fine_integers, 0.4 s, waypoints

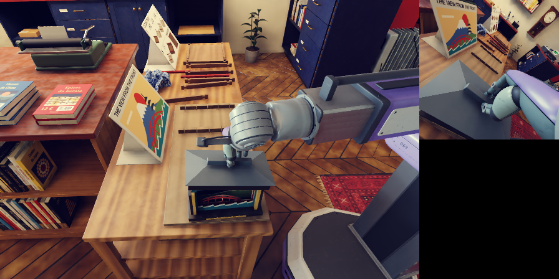R 621 -136 209, 3 3 -100, -24 -97 -3, 9, tips 14 36 122, 22 59 122, 4 61 123, -12 62 119, -28 56 107. Base. Camera 781 266 680, -19 -71 -68, -96 27 -1
62145,-13553,20913,-30895,3710,-390,906,1437,3586,12250,2166,5914,12214,448,6071,12322,-1223,6212,11922,-2764,5620,10702,0,0,0

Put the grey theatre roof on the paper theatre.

62276,-13755,19964,-30960,3712,-192,0,1628,5482,11451,2095,5005,11908,399,5455,12048,-1194,6096,11904,-2762,5624,10702,0,7,0
